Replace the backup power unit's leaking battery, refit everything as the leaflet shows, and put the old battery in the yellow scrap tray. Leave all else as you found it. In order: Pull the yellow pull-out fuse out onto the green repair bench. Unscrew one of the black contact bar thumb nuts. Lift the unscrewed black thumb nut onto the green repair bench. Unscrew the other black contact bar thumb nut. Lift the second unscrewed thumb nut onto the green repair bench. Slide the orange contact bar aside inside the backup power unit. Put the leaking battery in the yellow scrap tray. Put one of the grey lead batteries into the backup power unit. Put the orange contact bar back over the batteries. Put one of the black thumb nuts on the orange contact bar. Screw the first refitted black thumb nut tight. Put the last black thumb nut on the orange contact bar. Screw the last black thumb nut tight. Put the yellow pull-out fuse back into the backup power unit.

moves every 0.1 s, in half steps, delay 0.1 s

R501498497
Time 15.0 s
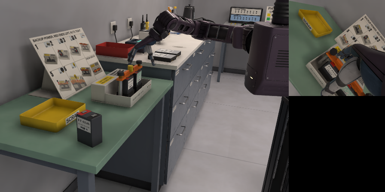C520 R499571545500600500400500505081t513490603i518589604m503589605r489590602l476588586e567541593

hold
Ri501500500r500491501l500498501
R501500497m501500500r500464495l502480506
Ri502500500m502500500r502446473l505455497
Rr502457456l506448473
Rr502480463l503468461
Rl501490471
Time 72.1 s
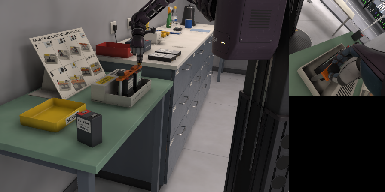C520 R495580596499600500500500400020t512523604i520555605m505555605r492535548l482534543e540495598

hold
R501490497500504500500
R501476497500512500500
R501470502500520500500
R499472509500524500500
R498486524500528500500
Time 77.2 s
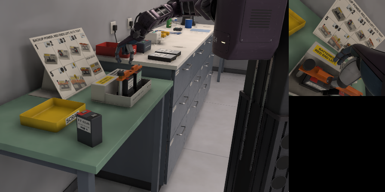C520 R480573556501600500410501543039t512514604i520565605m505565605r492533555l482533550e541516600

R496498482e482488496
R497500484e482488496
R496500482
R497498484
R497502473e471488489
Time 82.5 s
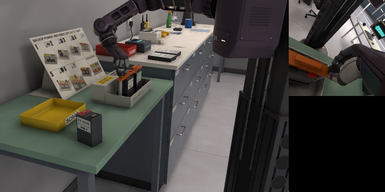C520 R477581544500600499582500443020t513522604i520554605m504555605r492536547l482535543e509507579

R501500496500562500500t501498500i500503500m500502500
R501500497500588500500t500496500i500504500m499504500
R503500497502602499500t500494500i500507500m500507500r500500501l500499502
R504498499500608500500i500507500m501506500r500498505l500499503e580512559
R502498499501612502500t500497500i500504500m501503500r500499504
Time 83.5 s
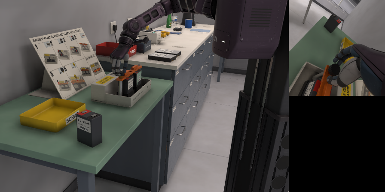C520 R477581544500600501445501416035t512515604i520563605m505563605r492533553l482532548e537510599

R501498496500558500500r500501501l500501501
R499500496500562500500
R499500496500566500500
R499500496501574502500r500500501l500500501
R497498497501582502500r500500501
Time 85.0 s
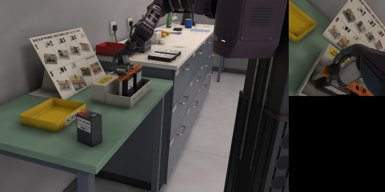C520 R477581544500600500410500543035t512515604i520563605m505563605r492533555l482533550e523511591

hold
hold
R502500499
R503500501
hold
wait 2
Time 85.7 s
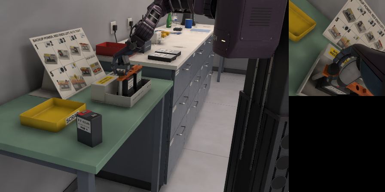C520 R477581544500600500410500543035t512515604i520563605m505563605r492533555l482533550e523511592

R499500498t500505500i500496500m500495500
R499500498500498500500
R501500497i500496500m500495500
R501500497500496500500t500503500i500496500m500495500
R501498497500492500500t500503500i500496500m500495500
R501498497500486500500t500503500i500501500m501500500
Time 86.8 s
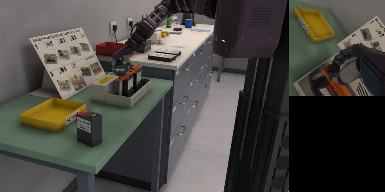C520 R477582544501600501401501489021t513524604i520557605m505557605r492533554l482533549e534511597

R502500499498414501500i498487496m500485494r500500498
R504498499498426501500r500500498l500500498
R504498499500432500500r500500498l500500498
R503500497500432500500
R503500497500430500500t501522492r500500498l500500498
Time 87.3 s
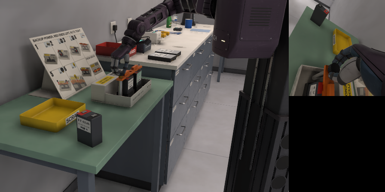C520 R477582544500600501433501426020t513524604i520557605m505557605r492533551l483533546e540511600

R503500497500422500500
R503500497500408500500
R503500497500396500500r500501499l500501499
R503500497500384500500
R504500499499382498500
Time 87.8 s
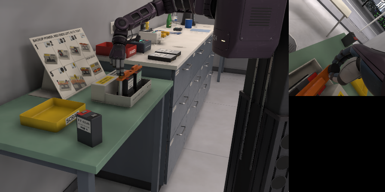C520 R476582544499600500508500400020t512523604i520556605m505556605r492534549l482533544e529511595

R504500499499386498500e422500440
R504500499502400499500t502524491i499489497m500487495r500501499l500501499e431488441
R503500497503422501500
R504500499503454501500
hold
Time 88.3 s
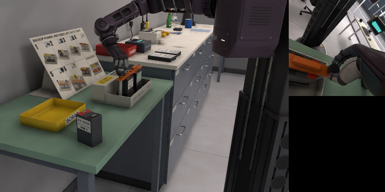C520 R477581543500600499581500441020t513523604i520555605m506555605r492535548l482534543e511510581

Rr499501499l500501500
R504500499502498499500
hold
hold
R504500501503504501500t501521493i498491498m499489496
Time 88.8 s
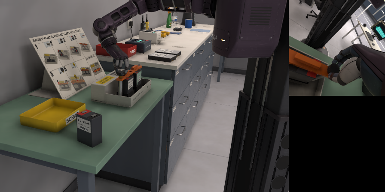C520 R477581543500600499584500445020t513523604i520555605m506555605r491536547l482535543e509508579

R504500501503512501500t500509498i499496499m500495499
R504500501500536500500t500499500i500501500m500501500
R504500501500562500500t501497500i500503500m500503500
R504500501500586500500t501496500i500505500m500505500e551500550
R504500499500602500500t501495500i500507500m500507500r500499503l501498502e569506559
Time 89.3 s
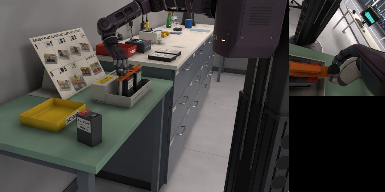C520 R477582544500600500562500421026t512519604i520557605m505558605r491536547l482535543e513509583

R502498499503610501500i500505500l500499502
R502498499501610502500t500498500m500503500r500498504l500498505
R501498497501604502500r500499504l500499503
R501498497500596500500
R501498496499582503500r500500503l501500501
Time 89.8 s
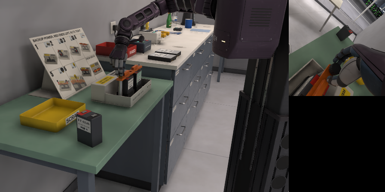C520 R477582544501600502471502404035t513515604i520563605m506564606r491534552l482533547e532510596

R501498496499570503500l500500501
R501498496498564501500r500500502l500500501
R501500496498560501500l500500501
R501500497500560500500l500500501
R501500497500564500500r500500501l500500501
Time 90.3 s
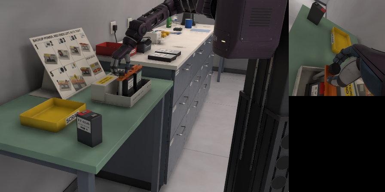C520 R477582544500600500421500438035t513515604i520563605m506564606r491534555l482533549e540511600

R499500496500574500500
R496498495501582502500l501500501
R497498497501590502500
R497498497501594502500
R499498496500582500500e434498464
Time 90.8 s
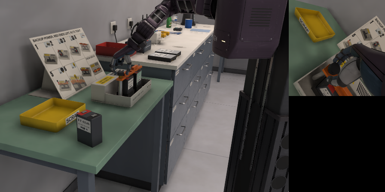C520 R477582544500600500400500498035t513515604i520563605m506564606r491534556l482533550e534512598

R499498498502564499500e444496467
R500500500502536499500e467496480
R502500499
hold
hold
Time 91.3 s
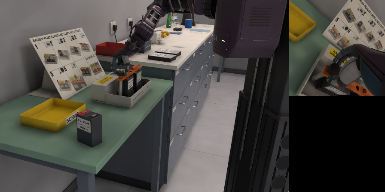C520 R477581544500600500410500543035t513515604i520563605m506564606r491534556l482533550e523511592

R501500497t500505500i500496500m500494500
R501500497500498500500
R499500498i500496500m500494499
R500500500500496500500t500504500i500496500m500494499
R502500499500494500500i500496500m500499500
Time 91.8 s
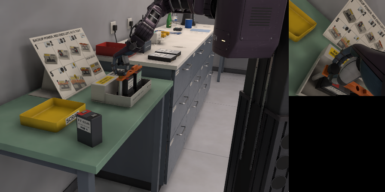C520 R477582544500600500409500542026t513520604i520558605m506558605r491534556l482533550e523511592

R504500499500486500500t500499500i500496500
R503500497500460500500t500505499i499498500m500497499
R503500497500432500500t501514496i499494498m499492497r500500498l500500498
R504498499500412500500t502523493i498489497m499488496
R504498499500402500500t502524491i499487496m499487495r500500497
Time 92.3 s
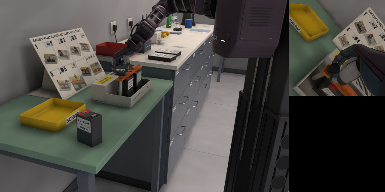C520 R477582544501600500400501507022t513523604i520557605m505557605r491534555l482533549e530511596

R504500499500404500500t501524491i498486495m500486494l500500498
R504500499498416501500i498485495r500500498
R504498499498426501500r500500498l501500498
R504498499498432501500r500500498l501501498
R504500499500432500500
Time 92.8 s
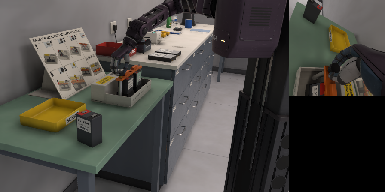C520 R477582544500600501424501435020t513524604i520557605m505557605r491534552l483533546e540511600

R504498501500430500500r500500498l500500498
R504498501500420500500
R504500499500408500500r500501498l500500498
R504500499499396498500
R504500499499386498500
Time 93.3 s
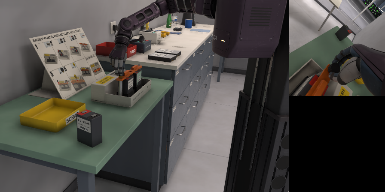C520 R476582544499600501487501401020t512524604i520557605m505557605r492534549l482534544e533511597

R504500499499380498500
R504498499500386500500i499487496r500501499l500501500e423502442
R504498499500404500500e434488445
R506498498502422499500
R504498501502454499500
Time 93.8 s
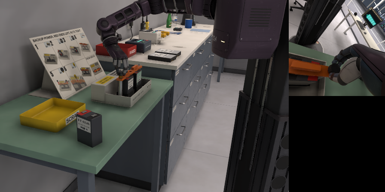C520 R477582544500600499575499434020t511523604i520555605m505556605r492535548l482535543e513511584

R504498501503482501500e485478482
Re494486494
hold
hold
R504498499500500500500t505525490m500487495r500501499
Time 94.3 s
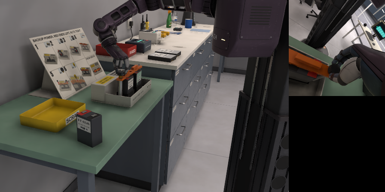C520 R477582544500600500584500445020t511523604i520555605m505556605r492535548l482535543e509507579

hold
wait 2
Rt504524491i498489496m499488495
R504498501501506502500t502512497i499495499m499494498
R504498501500514500500t500499500i500501500m500501500
R504498501502536499500t500498500i500502500m501502500
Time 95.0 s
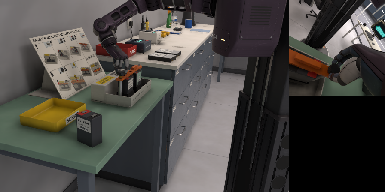C520 R477581544500600499583500444021t512522604i520555605m505556605r492536547l482535543e509507579

R503498501502562499500t501496500i500504500m501504500
R502500499501588502500t502494500i500507500m500506500r500499502l500500501
R501500497501604502500m499506500r500498503l500499503
R503498497500610500500t500497500m499504500r500498505l501498503
R503498497498612501500m500501500r500500504l500499504
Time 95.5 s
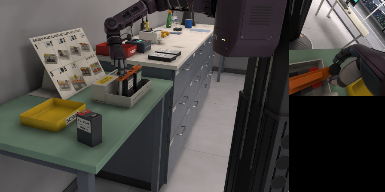C520 R477582544500600501528501404035t513515604i520562605m505563605r492535549l482534545e519508589

R501498497499606503500r500500502
R501498497501598502500m500499500r500500502l500500503
R501496496499584503500
R500496494499572503500r500500502
R500498494498562501500r500500502l500500501
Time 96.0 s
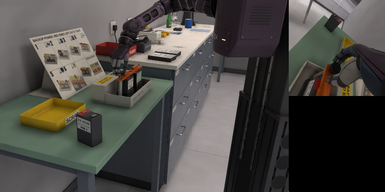C520 R477582545500600501445501416036t512515604i520563605m505563605r492534554l482533549e536509599

R501498496498558501500
R501498497500560500500
R501498497500566500500
R499498496501574502500
R495498498501582502500
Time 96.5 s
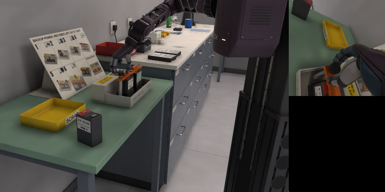C520 R477582544501600501409501459036t512515604i520563605m505563605r492534555l482533550e540510600

R495498498501592502500
R497500497501594502500
R499500496501582502500
R499500498500562500500
R501500497500536500500
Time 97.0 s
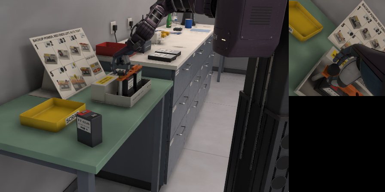C520 R477581544500600500406500533036t512515604i520563605m505563605r492534555l482533550e527511594

R501500497502514499500
hold
hold
R502498499500498500500t500505500i499496500m500495500
hold
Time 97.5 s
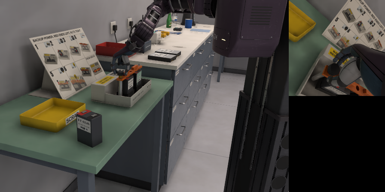C520 R477581544500600500410500543035t512515604i520563605m505563605r492534555l482533550e523512591

R501500497500496500500i500496500m500495500
R501500497500496500500t500504500i500496500m500495500
R501500497500494500500i500496500m500495500
R501498497500486500500t500503500i500496500m500500499
R503498497500460500500t501503500i500499500m500497499
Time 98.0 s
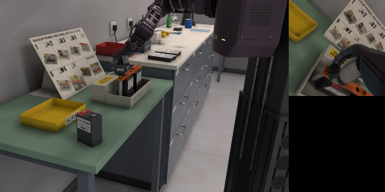C520 R477581544500600500408500539024t512520604i520557605m505557606r492534555l482533550e524512592

R503500497500432500500t501514496i499495498m500492497r500500498l500500499
R504500499500412500500t502522493i499490497m500488496l501500498
R504498501500400500500t502525491i498488496m500486494r500500498
R504498499500406500500t501523491r500500498l501500498
R504500499498416501500t501522492r500500498l500500498
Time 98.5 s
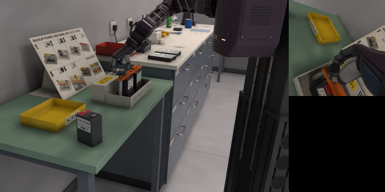C520 R477581544501600501404501471021t514524604i520557605m506557605r492534553l483533548e537511599

R504500499498426501500m499486494r500500498l500500498
R501498497500432500500r500500498l500500498
R502500499500432500500
R503500501500430500500t500522492r500500498l500500498
R503500501500420500500
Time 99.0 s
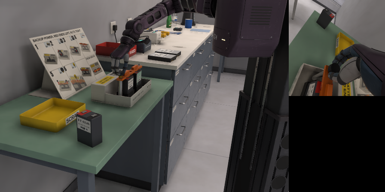C520 R477581544500600501442501418020t514524604i519556605m505556605r492534550l482533545e539511599

R502498499500408500500r500500498l500501498
R502498499500394500500
R502500499500386500500
R502500499499382498500r499501499l500501499e417502444
R502500499502386499500e422496440
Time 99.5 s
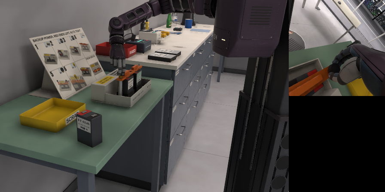C520 R476581544499600500529500404020t513524604i519556605m505556605r492534548l482534543e525512592

R502498499502400499500e433490443
R504498499502424499500e444472450
R504498499500454500500t500520492i500490497m500487495r500501499
R504498501501482502500t500521492
Rt499516495i500493498m500490497r500501499e495490493
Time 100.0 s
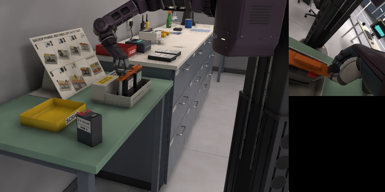C520 R477581544500600499583500444020t512523604i520555605m505556605r491535547l482535543e509508580

Rt500517495r500501500
R502498499502500499500t502520494i498493498m500489496
Rt502522492i498491498m499487495
hold
Rt502519494i499492498m500489496
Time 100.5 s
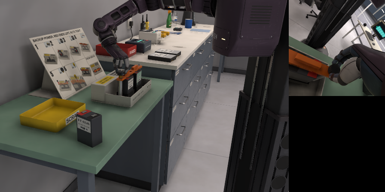C520 R477581544500600500583500445020t511523604i520555605m504556605r491536547l482535542e509507579

R502498499500502500500t501508498i500497499m501495498
R502498499500508500500t500499500i500501500m501501500
R504500499501530502500t500497500i500503500m500503500
R504500499501556502500t500495500i500505500m500504500
R503500497500582500500t501494500i500507500m500506500r500498502l500499503
R503500497500600500500t502495500i500505500m500504500r500499503
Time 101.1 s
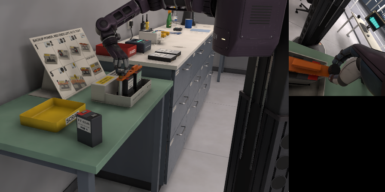C520 R477581544499600500570501428027t511519604i520558605m505560606r491536547l482535542e512507583

R503498497498608501500t502498500r500498506l500498505
R503496497499612503500r500500504l500499503
R503498497500606500500r500500502
R503498497500598500500r500500502l501500501
R501498496499584503500l501500501
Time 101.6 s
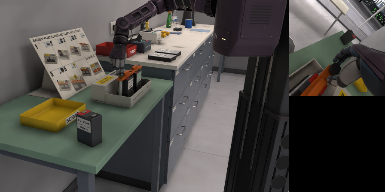C520 R477582544500600501482501402035t513516604i520563605m505564606r492535553l482533547e530509596

R501498496499570503500l500500501
R501500496498564501500r500500502l500500502
R499498496500560500500
R499498496500558500500
R499500498500562500500
